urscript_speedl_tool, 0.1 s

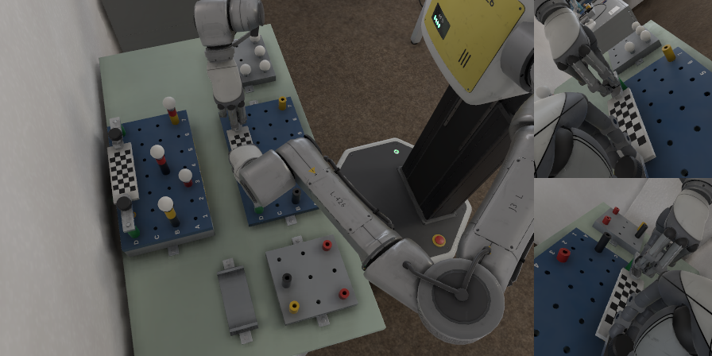R -77 857 618, 0 100 1, 18 1 -98, 20, tips 16 34 133, 27 68 135, 7 73 135, -11 46 61. L -32 857 439, -1 100 -1, 39 0 -92, 21, tips 16 -32 133, 26 -69 136, 6 -69 135, -11 -46 60. Base. Camera 946, 0 89 46, 100 0 0

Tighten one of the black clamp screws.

speedl(in_tool([0.002, 0.004, 0.000, -0.08, 0.03, 1.73]), a=5) # right
rq_move(242) # right
set_thumb([-0.010, -0.008, -0.001]) # right
set_index([0.000, 0.000, 0.000]) # right
set_middle([0.000, 0.000, 0.000]) # right
set_ring([0.000, 0.000, 0.000]) # right
speedl(in_tool([-0.004, -0.007, -0.008, -0.06, 0.00, 1.79]), a=5) # left
rq_move(239) # left
set_thumb([0.000, 0.000, 0.000]) # left
set_index([0.000, 0.000, 0.000]) # left
set_middle([0.000, 0.000, 0.000]) # left
set_ring([0.000, 0.000, 0.000]) # left
set_base([0.000, 0.000, 0.00])
